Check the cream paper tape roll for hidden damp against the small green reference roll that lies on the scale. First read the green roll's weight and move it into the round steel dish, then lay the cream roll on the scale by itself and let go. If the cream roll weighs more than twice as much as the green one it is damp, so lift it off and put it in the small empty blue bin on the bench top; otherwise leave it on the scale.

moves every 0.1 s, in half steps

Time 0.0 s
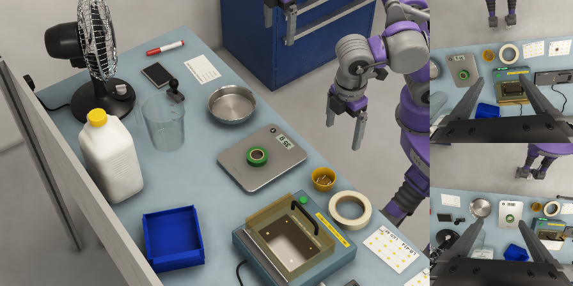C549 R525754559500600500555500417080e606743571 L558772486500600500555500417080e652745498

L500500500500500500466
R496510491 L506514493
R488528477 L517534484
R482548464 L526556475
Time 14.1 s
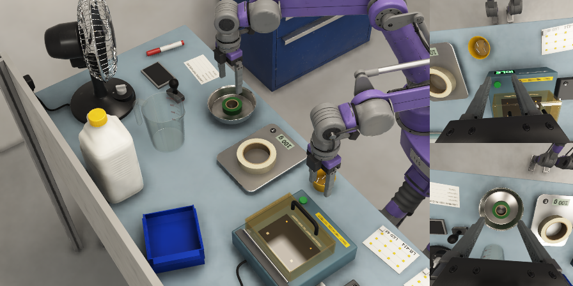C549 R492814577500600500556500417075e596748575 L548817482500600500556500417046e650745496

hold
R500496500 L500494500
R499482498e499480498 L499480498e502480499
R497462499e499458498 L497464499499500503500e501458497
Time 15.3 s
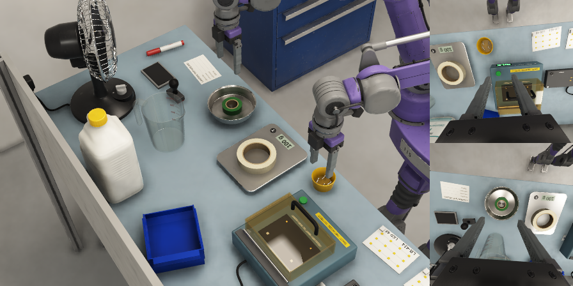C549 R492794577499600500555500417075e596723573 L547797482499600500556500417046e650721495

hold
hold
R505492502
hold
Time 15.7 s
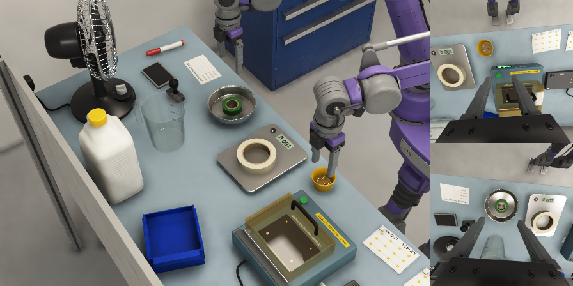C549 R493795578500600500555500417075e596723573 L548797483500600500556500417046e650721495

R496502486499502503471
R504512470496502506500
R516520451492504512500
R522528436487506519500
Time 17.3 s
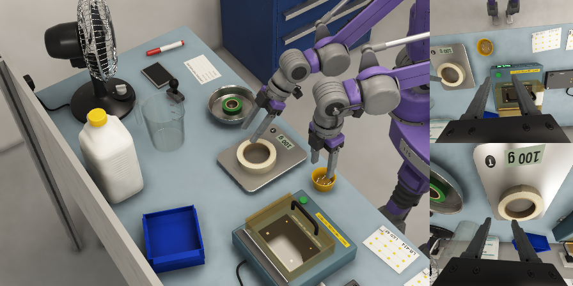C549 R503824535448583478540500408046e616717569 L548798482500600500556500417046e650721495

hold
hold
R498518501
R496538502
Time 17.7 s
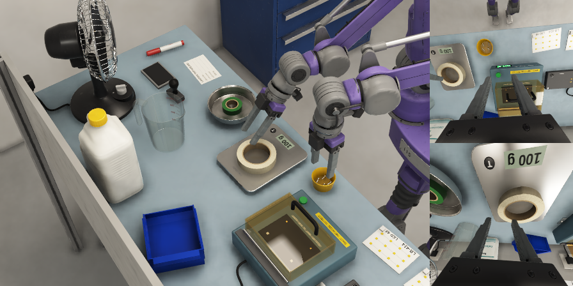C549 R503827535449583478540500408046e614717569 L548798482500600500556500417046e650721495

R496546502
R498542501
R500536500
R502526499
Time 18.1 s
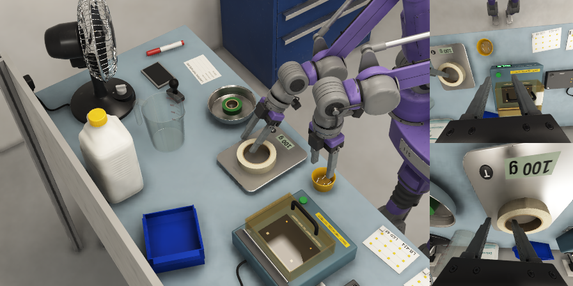C549 R503836535449583478540500408046e606719567 L548798482500600500556500417046e650721495

R500514500
hold
hold
hold
R500500500498502501460
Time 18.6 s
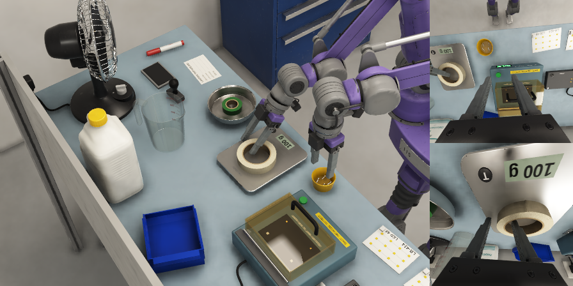C549 R503837535449583478540500408046e605720566 L548798482500600500556500417046e650721495

R500500500498502501460
R500500500500500500460
R500500500502500499468
R500500500500500500500
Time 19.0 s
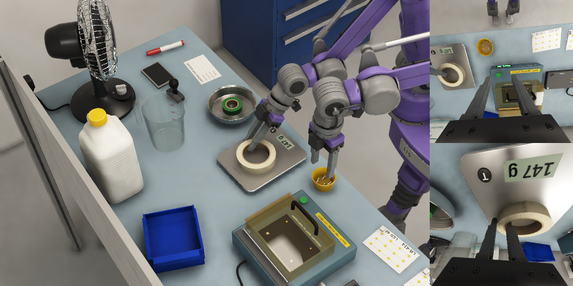C549 R503837535448583478540500408019e605720566 L548798482500600500556500417046e650721495

hold
R499488498
R497466497
R486448482
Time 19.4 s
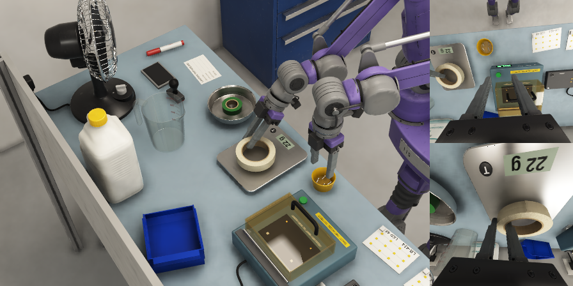C549 R502832535449583478540500408018e607719567 L547798482500600500556500417046e650721495

R468442462
R450448441
R439458431
R434468424
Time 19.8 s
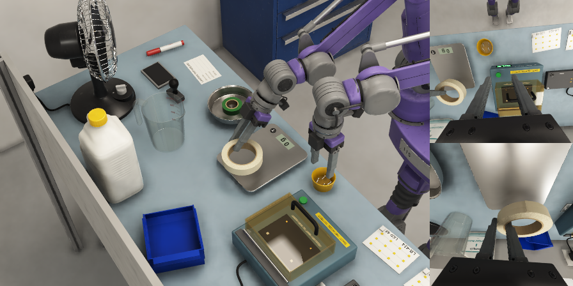C549 R491822522449583478540500408018e607719565 L547798482500600500556500417046e650721495

R433474423
R435476422
R434480420
R432484421
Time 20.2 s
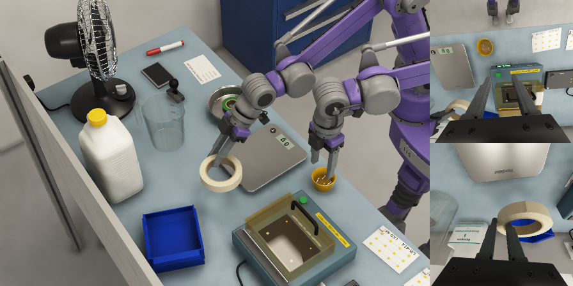C549 R477817504449583478540500408018e596724558 L548798482500600500556500417046e650721495

R432488421
R432488421
R432490421
R432494421
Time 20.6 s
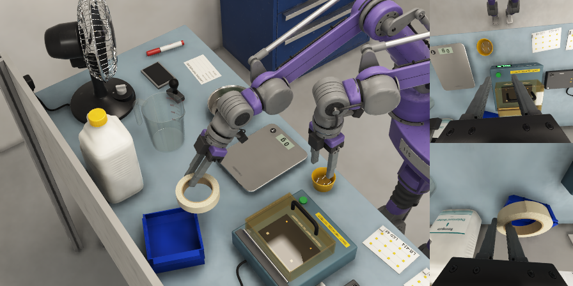C549 R462815487449583478540500408018e583734549 L548798482500600500556500417046e650721495

R432498421
R437500427
R446504438
R460508454498500501500
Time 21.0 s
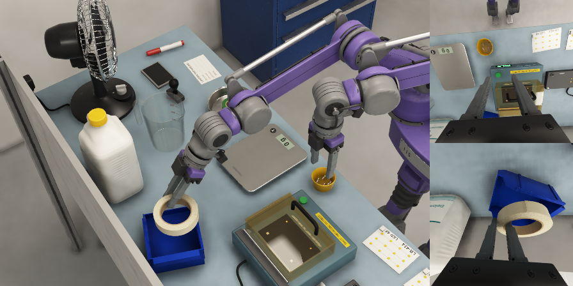C549 R449816472449583478540500408018e571749540 L547798482500600500556500417046e650721495

R474510472
R486508484
R494504492
hold
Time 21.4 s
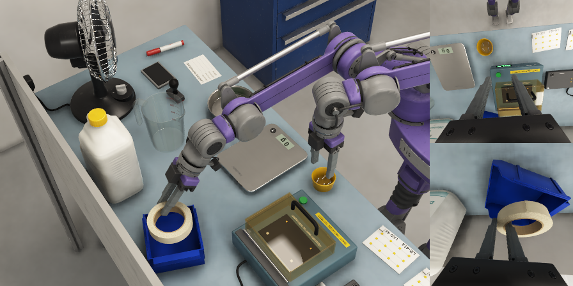C549 R447817469449583477540500408018e567755537 L548798482500600500556500417046e650721495

R499500498
R500500500
hold
hold
R502526499
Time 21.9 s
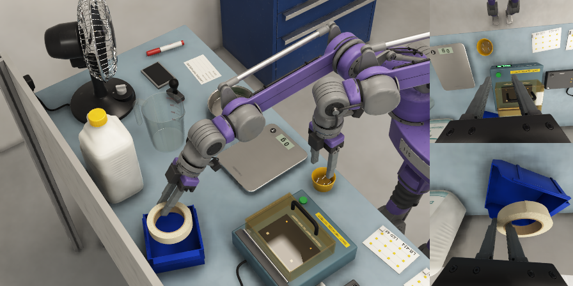C549 R447817469449583477540499408018e567755537 L548798482500600500556500417046e650721495

R503552497499498498500
R503568497
R502572499
R500566500502500499500
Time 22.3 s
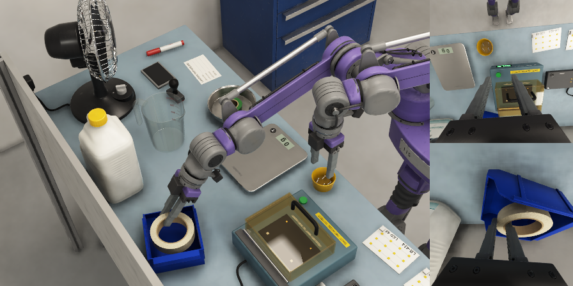C549 R447831468449583477540499408018e566758536 L547798482500600500556500417046e650721495

R500552500
R502538499
R502524499
R500512500
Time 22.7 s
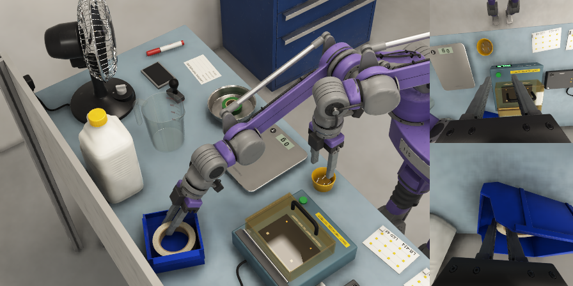C549 R447840468449583477540500408018e564762535 L547798482500600500556500417046e650721495

hold
hold
R500500500500500500515
R500500500500500500513
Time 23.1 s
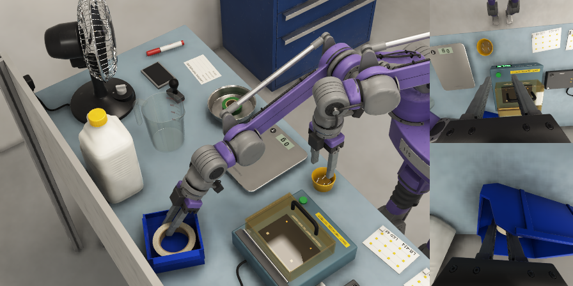C549 R447840468449583477540500408020e564762535 L548798482500600500556500417046e650721495

hold
hold
R500496500
R500476500
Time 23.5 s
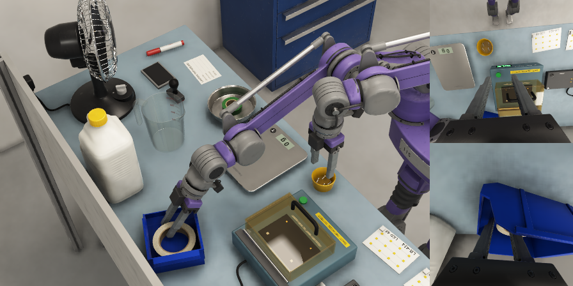C549 R447840468449583477540500408031e564762535 L548798482500600500556500417046e650721495

R500450500
R500422500
R500406500501500502500
R500406500
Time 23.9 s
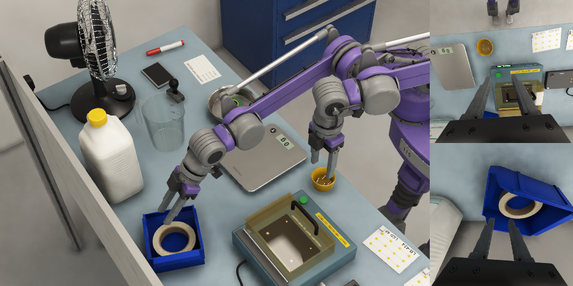C549 R447822468449583478540500408031e566757536 L548797482500600500556500417046e650721495

R500416500
R500434500
R500454500
R500476500
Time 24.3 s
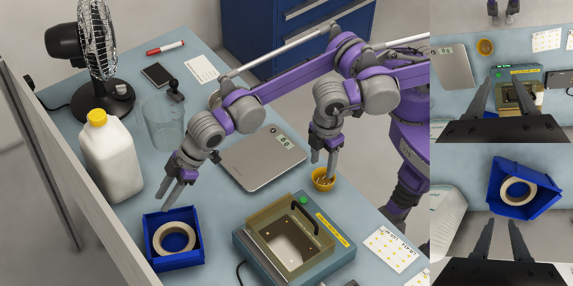C549 R447810468449583478540500408031e568755537 L548798482500600500556500417046e650721495

hold
hold
hold
hold
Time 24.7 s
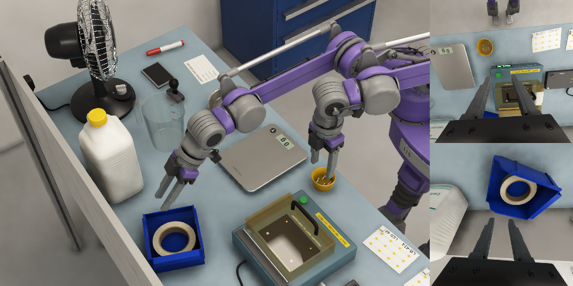C549 R447809468449583478540500408031e568755537 L548798482500600500556500417046e650721495

hold
hold
hold
hold
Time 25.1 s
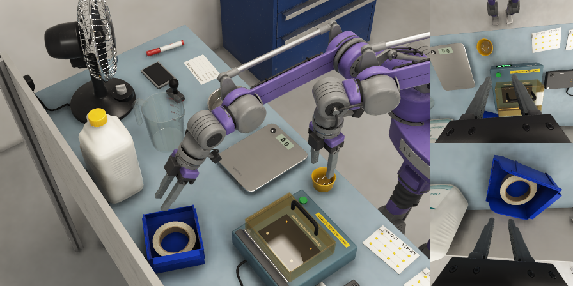C549 R447809468449583478540500408031e568755537 L548798482500600500556500417046e650721495

done
